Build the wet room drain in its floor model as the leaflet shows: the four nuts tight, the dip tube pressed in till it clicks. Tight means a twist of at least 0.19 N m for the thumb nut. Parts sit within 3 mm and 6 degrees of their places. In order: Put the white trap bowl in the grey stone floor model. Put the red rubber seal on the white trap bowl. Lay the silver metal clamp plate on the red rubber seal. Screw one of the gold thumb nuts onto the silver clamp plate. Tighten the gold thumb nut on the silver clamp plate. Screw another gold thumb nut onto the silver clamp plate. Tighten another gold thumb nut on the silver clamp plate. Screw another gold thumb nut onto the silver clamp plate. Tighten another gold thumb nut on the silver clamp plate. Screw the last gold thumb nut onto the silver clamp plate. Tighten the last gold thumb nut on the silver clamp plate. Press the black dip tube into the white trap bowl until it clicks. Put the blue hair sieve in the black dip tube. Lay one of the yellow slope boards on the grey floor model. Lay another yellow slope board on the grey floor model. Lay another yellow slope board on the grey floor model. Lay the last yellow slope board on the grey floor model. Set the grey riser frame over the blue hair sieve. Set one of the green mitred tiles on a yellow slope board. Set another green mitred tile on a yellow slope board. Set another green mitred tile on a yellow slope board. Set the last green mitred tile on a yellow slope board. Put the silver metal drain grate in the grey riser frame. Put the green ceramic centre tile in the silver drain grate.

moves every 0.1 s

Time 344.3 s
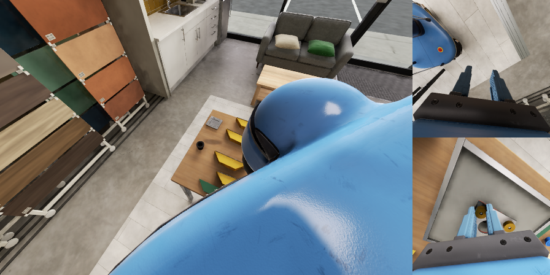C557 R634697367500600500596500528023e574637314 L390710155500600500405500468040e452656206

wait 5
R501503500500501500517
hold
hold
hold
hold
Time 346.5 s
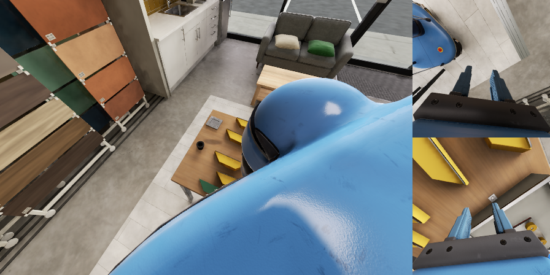C557 R595693367501600500580499560053e550650302 L390710155500600500405500468040e452656206

R443507500500484501500
R444507499500484501500
R444506499500484501500
R443506500500484501500
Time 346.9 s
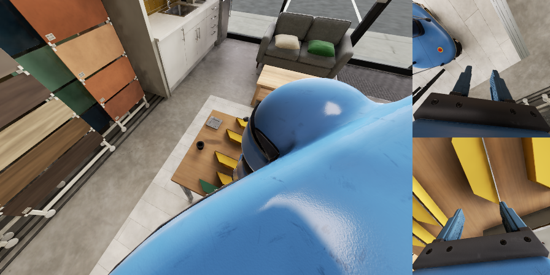C557 R570694366501600501563499578074e540654294 L390710155500600500405500468040e452656206

R443506500500485501500
R443506501500485501500
R442506501500484501500
R443506501500484500500
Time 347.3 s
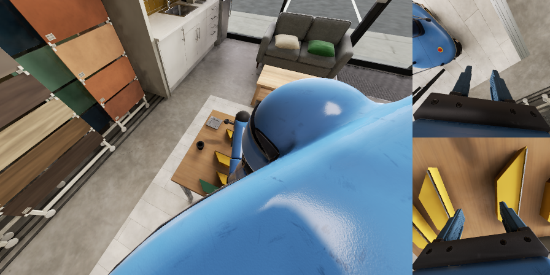C557 R544694366500600500542499591074e534655289 L390710155500600500405500468040e452656206

R443506501500484500500
R443506501500484501500
R442507500500484501500
R442507499500485501500
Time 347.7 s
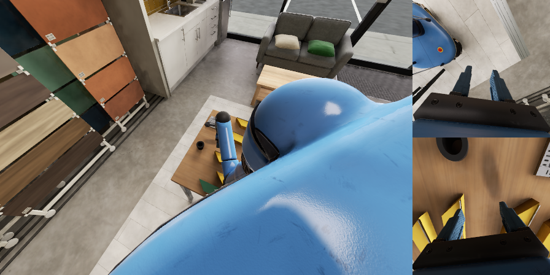C557 R519695366501600501518499598074e531655289 L390710155500600500405500468040e452656206

R444506499499485501500
R449506501500486501500
R456506501500488501500
R467505501500491501500
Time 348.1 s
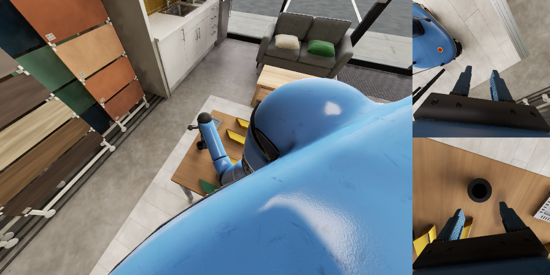C557 R497696366501600500497500600074e526654293 L391710155500600500405500468040e452656206

R478505501500494501500
R488504501500497501500
hold
R499504500
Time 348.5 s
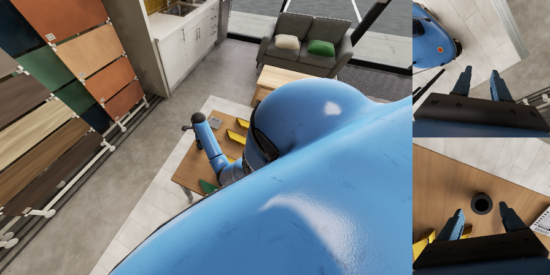C557 R490696366500600500491500600074e524653295 L390710155500600500405500468040e452656206

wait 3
R501504500
R501505500
hold
hold
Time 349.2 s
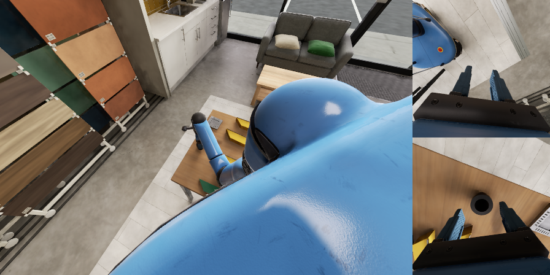C557 R490697366500600500491500600074e524654295 L390710155500600500405500468040e452656206

hold
R500513501
R500522501
R500523500
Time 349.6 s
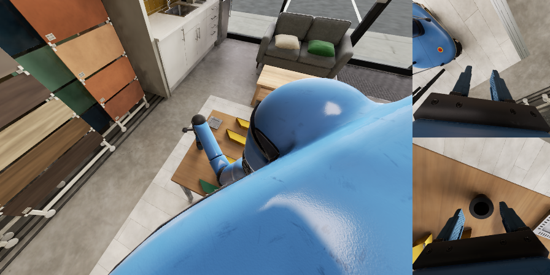C557 R490701366500600500491500600074e524654295 L390710155500600500405500468040e452656206

R500518500
R500512500
hold
hold
R500503500500500500460
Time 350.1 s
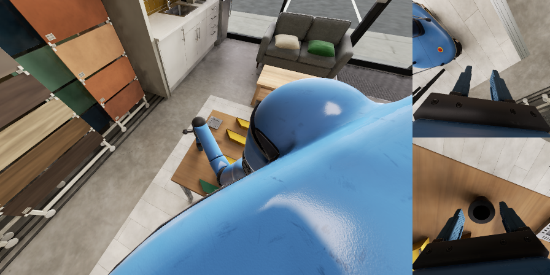C557 R490705366500600500491500600074e524654294 L390710155500600500405500468040e452656206

R500503500500500500460
R500504501500499500460
R500504500500499500460
R500503500500500500460
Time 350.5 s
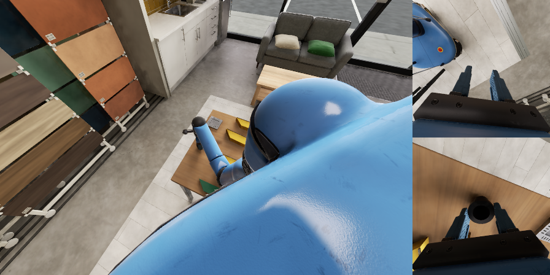C557 R490705366500600500491500600052e524654294 L390710155500600500405500468040e452656206

R500504500500501500490
R500502500500500500490
R500491500500500500490
R500481500
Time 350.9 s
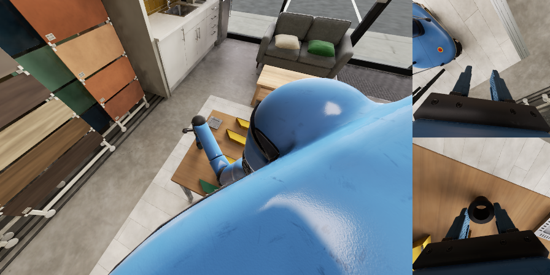C557 R490701366500600500491500600052e524654294 L390710155500600500405500468040e452656206

R500481500
R500486500
R500494500
hold
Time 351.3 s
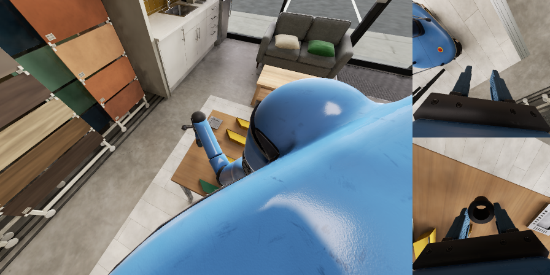C557 R490695366500600500491500600052e524653295 L390710155500600500405500468040e452656206

hold
R510499510500501500500
R521494521500502500500
R531489530500504500500
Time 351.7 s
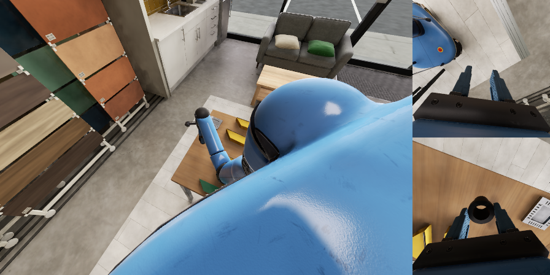C557 R497692372499600500493500600052e524653299 L391710155500600500405500468040e452656206

R538486536500505500500
R542484540500505500500
R542484540500505499500
R537486535501504499500
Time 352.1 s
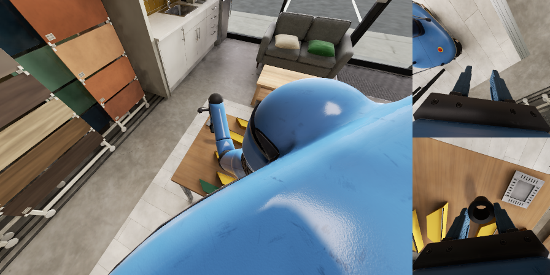C557 R512685388499600500501500600052e526648312 L390710155500600500405500468040e452656206

R531489528501504499500
R523493520
R514497513500502500500
R507500506
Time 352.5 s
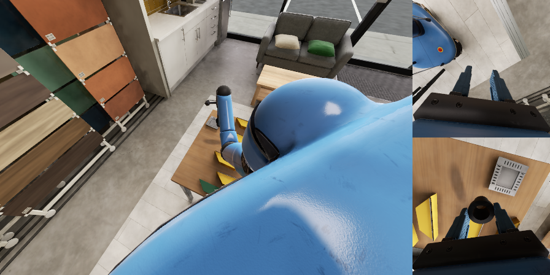C557 R523679398500600500505500600052e529644321 L390710155500600500405500468040e452656206

hold
hold
hold
hold
B499499500
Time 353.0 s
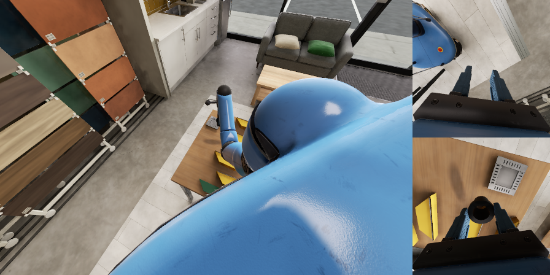C557 R524679398500600500505500600052e529644321 L390710155500600500405500468040e452656206

B495497495
B489492486
B481487476
B473482468
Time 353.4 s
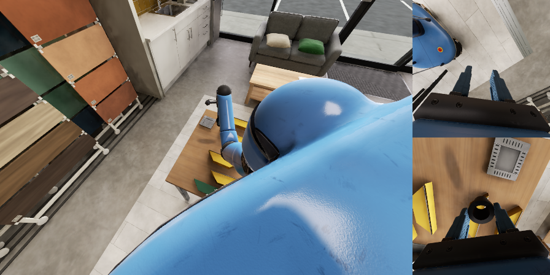C557 R525679398500600500505500600052e531644321 L392711155500600500405500468040e454656206

B467478461
B462475455
B459474452
B458473450
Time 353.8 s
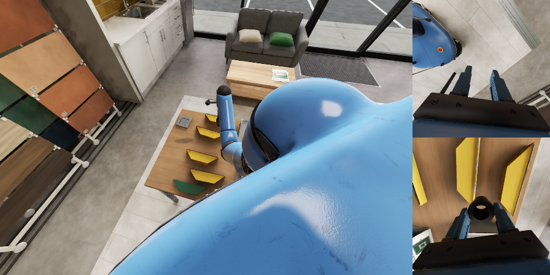C557 R523680397500600500505500600052e524644322 L390710155500600500405500468040e449656205

R499503499 B459474450
B461475452
B464477456
B469480463
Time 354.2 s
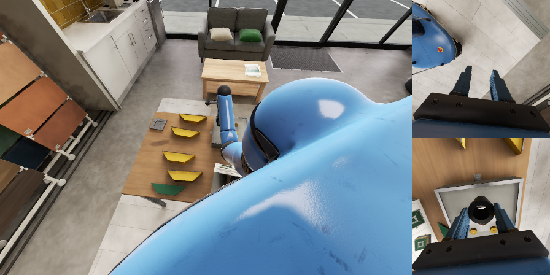C557 R523680398499600500505500600052e525644322 L390710155499600500405499468040e450656206

B476484471
B483488479
B491494489
hold
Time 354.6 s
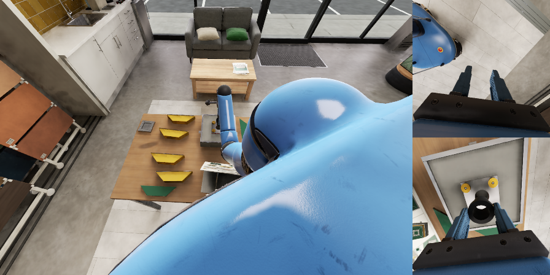C557 R523679398499600500505500600052e528644321 L390710155499600500405499468040e451656206

hold
hold
hold
hold
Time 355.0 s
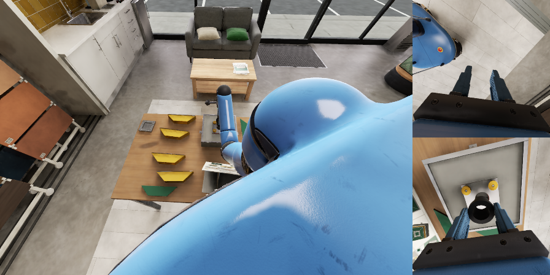C557 R524679398500600500505500600052e530644321 L391710155500600500405500468040e453656206

hold
hold
hold
hold
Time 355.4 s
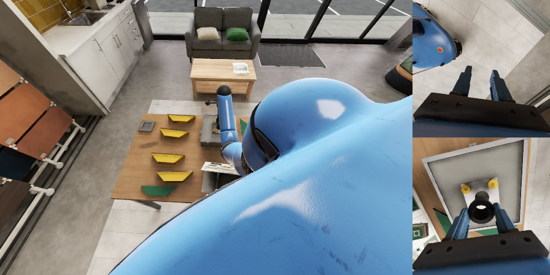C557 R524679398500600500505500600052e529644321 L390710155500600500405500468040e452656206

R499510501 L500501500
R500519502
R501521501
R501517500
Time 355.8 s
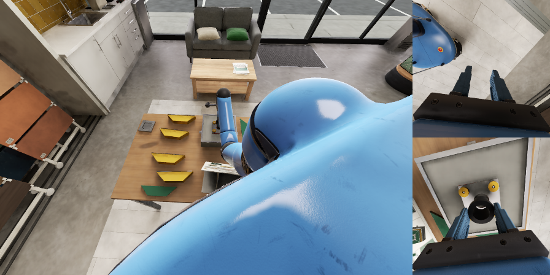C557 R523685398500600500505500600052e529644321 L390709155500600500405500468040e452656206

R500511500
hold
hold
hold
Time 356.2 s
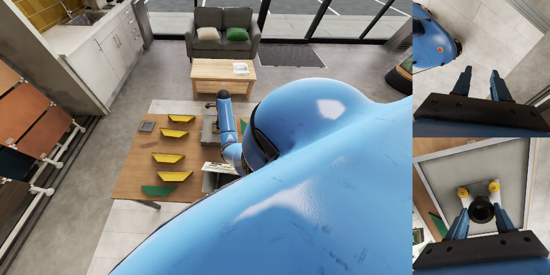C557 R524687398500600500505500600052e530645320 L391709155500600500405500468040e452656206

R501505500 L500504500
R501507500
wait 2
R500504500
hold
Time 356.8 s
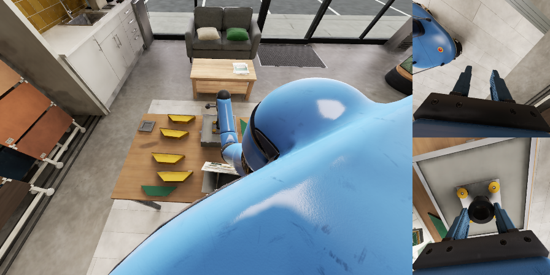C557 R524688398500600500505500600052e530645320 L390710155500600500405500468040e452656206

hold
R500507500
R500510500
R500511500501500500500
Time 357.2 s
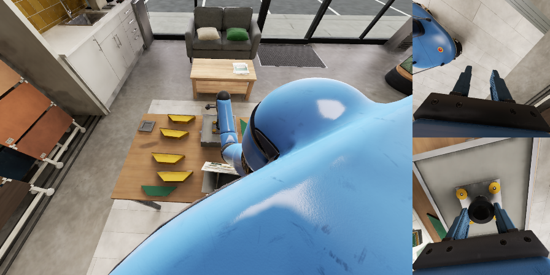C557 R524689398500600500505500600052e529645320 L390710155500600500405500468040e452656206

R500510500
hold
R500506500
hold
hold
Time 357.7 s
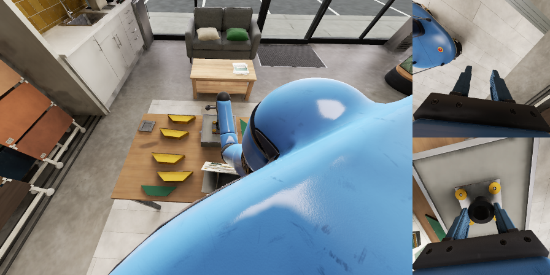C557 R524690399500600501505499600051e530645319 L390710155500600500405500468040e452656206

R500512500
R500517500
R499522500
R499526500
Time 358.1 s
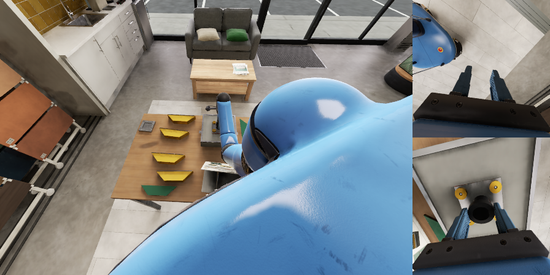C557 R524691399500600502505498600052e529645320 L390710156500600500405500468040e452656208

R498526502
R497524502
R496521501
R496520502
